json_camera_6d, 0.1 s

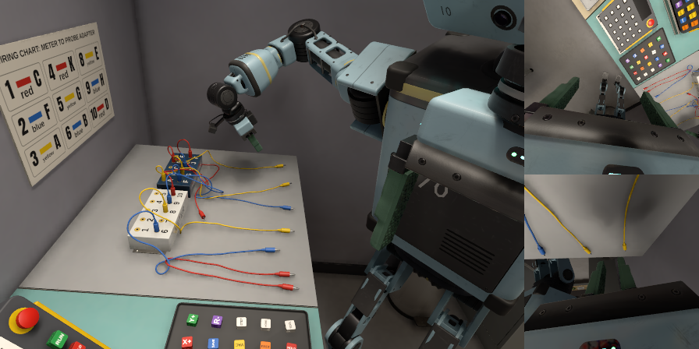R -17 -95 1029, 47 63 61, -32 -53 79, 22. L 139 76 220, -7 84 53, -63 -45 63, 110. Base. Camera 587, 7 -85 -53
{"right": {"position": [-0.017, -0.095, 1.029], "rotation": [-0.822, 0.567, 0.046, -0.319, -0.527, 0.788], "gripper": 0.022}, "left": {"position": [0.139, 0.076, 0.220], "rotation": [-0.773, 0.288, -0.565, -0.630, -0.453, 0.631], "gripper": 0.110}, "base": [0.000, 0.000, 0.000]}

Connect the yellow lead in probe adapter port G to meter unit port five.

{"right": {"position": [0.005, -0.087, 1.074], "rotation": [-0.734, 0.665, 0.140, -0.328, -0.528, 0.783], "gripper": 0.022}, "left": {"position": [0.139, 0.075, 0.220], "rotation": [-0.773, 0.288, -0.565, -0.630, -0.453, 0.631], "gripper": 0.110}, "base": [0.000, 0.000, 0.000]}
